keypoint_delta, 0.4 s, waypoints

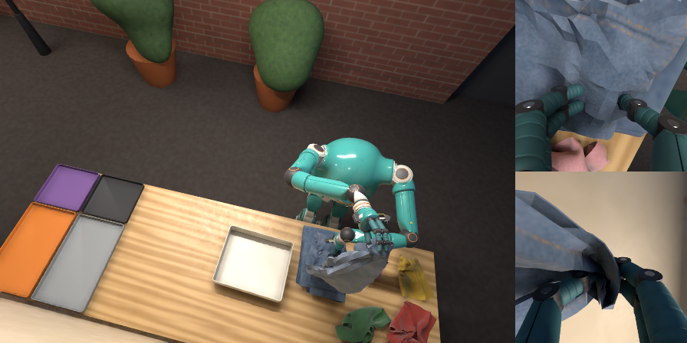R 424 855 210, 5 -33 -94, 8 -94 33, 2, tips 0 -9 144, 12 9 148, -12 10 149. L 523 1606 407, 0 100 0, 5 0 100, 43, tips 0 31 145, 12 -29 146, -12 -29 147. Base. Camera 2483, 5 87 48, 100 -5 0

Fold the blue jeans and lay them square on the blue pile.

R501499500499495502499504499t500523488i500477487m500476487 L517501495501500504501501495t500500500i500499501m500499501 B500500500
